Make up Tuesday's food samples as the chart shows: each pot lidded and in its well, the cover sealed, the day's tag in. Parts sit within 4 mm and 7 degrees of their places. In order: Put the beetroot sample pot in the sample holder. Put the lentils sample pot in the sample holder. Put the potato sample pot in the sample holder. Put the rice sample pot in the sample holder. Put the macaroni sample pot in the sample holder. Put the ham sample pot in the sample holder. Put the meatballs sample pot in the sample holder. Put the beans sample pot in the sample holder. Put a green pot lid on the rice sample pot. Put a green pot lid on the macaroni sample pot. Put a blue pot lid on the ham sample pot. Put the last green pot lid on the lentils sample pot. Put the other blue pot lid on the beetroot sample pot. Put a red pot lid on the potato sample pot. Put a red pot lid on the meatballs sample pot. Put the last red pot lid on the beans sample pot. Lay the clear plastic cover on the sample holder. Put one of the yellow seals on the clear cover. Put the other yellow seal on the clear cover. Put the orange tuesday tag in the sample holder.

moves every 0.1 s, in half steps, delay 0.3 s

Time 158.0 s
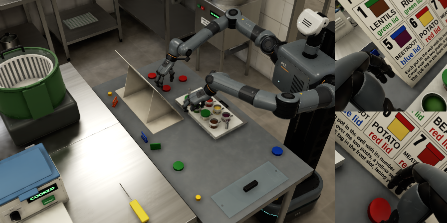C543 R486825655500600501424501435066t516506624i527588625m506588625r487540567e581756708 L520811584492598517596503527064t517493624i527413624m506413624r487459567e609749517

L472500414495490497500
L472498414493490498500
L476498413493490498500
L477500413495490497500
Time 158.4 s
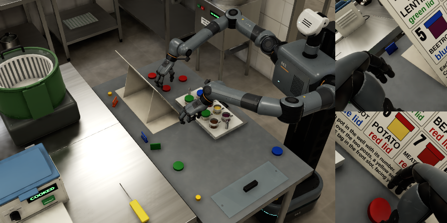C543 R486825655500600501424501435066t516506624i527588625m506588625r487540567e581756708 L515812565494599512594502533064t517493624i527413624m506413624r487459567e612750512

L475500411495490497500
L476500413493490498500
L477500417493490498500
L477500417493490498500
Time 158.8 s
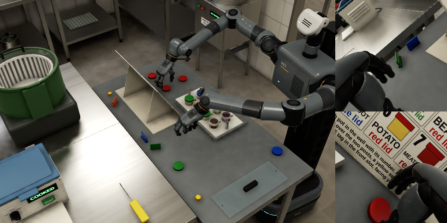C543 R486825655500600501424501435066t516506624i527588625m506588625r487540567e581756708 L509811546495600508592501540064t517493624i527413624m506413624r487459567e613752510

L476502415494490500500
L478516423496492499500
L480538437496494499500
L488556460496496499500
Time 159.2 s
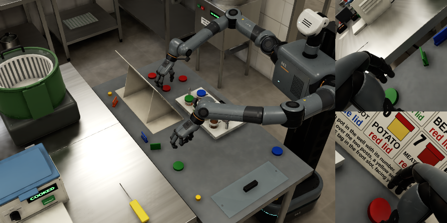C543 R486825655500600501424501435066t516506624i527588625m506588625r487540567e581756708 L504812527497600503588501547064t517493624i527413624m506413624r487459567e612754510

L496566485
L499560498
L498546501
L499532498
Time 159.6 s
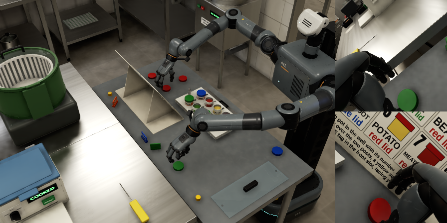C543 R486825655500600501424501435066t516506624i527588625m506588625r487540567e581756708 L500819513499600500586501551064t517493624i527413624m506413624r487459567e610759513

L499524498
L499518498
L500514500
hold
